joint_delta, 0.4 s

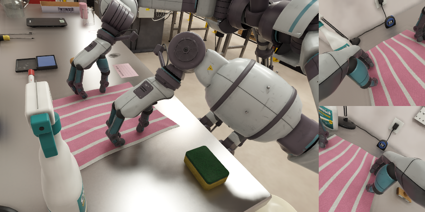R joints 119 40 -89 109 -125 68 -112, 771 -26 21, -1 10 -100, 99 17 1, 45, tips 21 25 154, 30 91 154, 6 90 154. L joints 88 52 -51 120 45 -89 66, 727 208 23, 3 -10 -99, -99 -17 -1, 45, tips 21 -25 153, 30 -91 154, 6 -91 155. Torso joints 362. Camera 880 581 404, -43 -69 -58, -88 46 11

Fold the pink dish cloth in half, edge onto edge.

R495502499500500495499492t501509499i500495500m500498500 L493500498500494505502492t500492499i500505499m500503499
